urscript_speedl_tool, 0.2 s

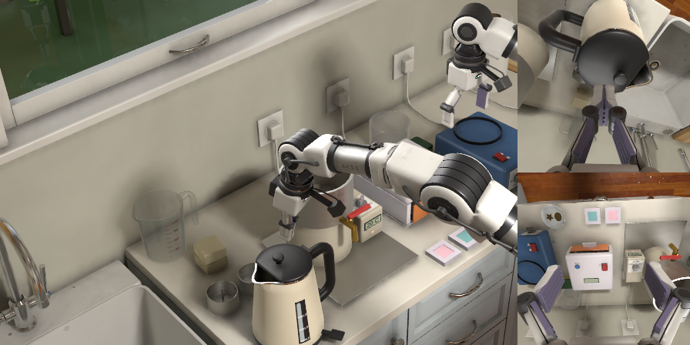R 372 1021 1566, 0 100 0, -79 0 -62, 96. L -23 1126 1338, -17 98 11, -51 0 -86, 0. Camera 1397, -4 59 81, 100 7 0

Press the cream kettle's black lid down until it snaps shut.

speedl(in_tool([-0.002, 0.002, 0.001, 0.00, 0.00, 0.00]), a=5) # right
rq_move(0) # right
speedl(in_tool([-0.013, 0.074, 0.087, 0.00, 0.00, 0.00]), a=5) # left
rq_move(255) # left
